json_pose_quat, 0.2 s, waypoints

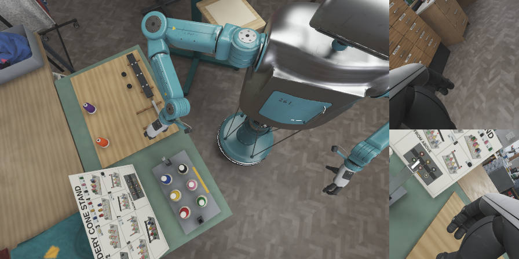R 335 -498 155, -13 -15 -98, 71 -71 2, 34, tips 15 22 125, 21 71 125, 4 71 125. L 294 325 -14, 0 0 -100, -100 0 0, 96, tips 15 12 123, 21 -106 124, 4 -106 125. Base. Camera 510 -258 928, -29 -11 -95, -28 96 -3
{"right": {"position": [0.335, -0.498, 0.155], "rotation": [0.045, 0.920, 0.380, -0.087], "gripper": 0.034, "thumb": [0.015, 0.022, 0.125], "index": [0.021, 0.071, 0.125], "middle": [0.004, 0.071, 0.125]}, "left": {"position": [0.294, 0.325, -0.014], "rotation": [0.000, 0.707, -0.707, 0.001], "gripper": 0.096, "thumb": [0.015, 0.012, 0.123], "index": [0.021, -0.106, 0.124], "middle": [0.004, -0.106, 0.125]}, "base": [0.000, 0.000, 0.000]}

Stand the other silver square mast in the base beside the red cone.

{"right": {"position": [0.296, -0.524, 0.139], "rotation": [0.007, 0.924, 0.381, -0.005], "thumb": [0.015, 0.023, 0.125], "middle": [0.004, 0.072, 0.125]}, "left": {"rotation": [0.000, 0.707, -0.707, 0.000]}}
